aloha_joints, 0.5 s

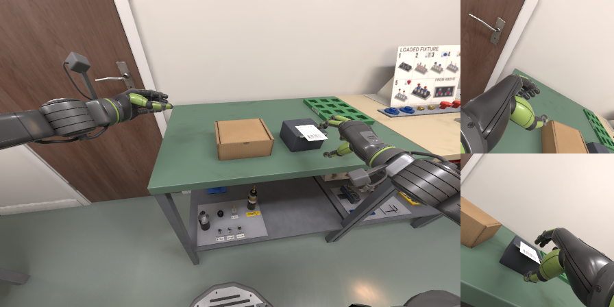R joints 136 110 -127 141 28 -40 56, 439 -352 955, 72 3 -69, 69 3 72, 70, tips 15 4 126, 24 89 126, 6 90 126, -10 40 66, -21 39 60. L joints 122 55 -118 109 -139 19 -32, 584 122 1042, 34 -89 -29, -93 -35 0, 51, tips 15 -14 124, 21 -80 125, 4 -80 125, -12 -80 121, -27 -82 109. Torso joints 256. Base. Head -8 41. Camera 104 -12 1233, 74 -10 -66, -14 -99 0
[2.134, 0.961, -2.059, 1.900, -2.425, 0.326, -0.557, 0.53, 0.015, -0.014, 0.124, 0.021, -0.080, 0.125, 0.004, -0.080, 0.125, -0.012, -0.080, 0.121, -0.027, -0.082, 0.109, 2.375, 1.915, -2.222, 2.456, 0.493, -0.690, 0.970, 0.73, 0.015, 0.004, 0.126, 0.024, 0.089, 0.126, 0.006, 0.090, 0.126, -0.010, 0.040, 0.066, -0.021, 0.039, 0.060, 0.256, 0.000, 0.000, 0.000, -0.136, 0.720]

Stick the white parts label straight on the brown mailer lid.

[2.131, 0.962, -2.057, 1.900, -2.428, 0.327, -0.555, 0.53, 0.015, -0.014, 0.124, 0.021, -0.080, 0.125, 0.004, -0.080, 0.125, -0.012, -0.080, 0.121, -0.028, -0.082, 0.109, 2.418, 1.916, -2.425, 2.421, 0.081, -0.599, 1.247, 0.41, 0.015, 0.018, 0.124, 0.024, 0.072, 0.126, 0.006, 0.073, 0.125, -0.011, 0.040, 0.066, -0.021, 0.039, 0.060, 0.257, 0.000, 0.000, 0.000, -0.136, 0.720]
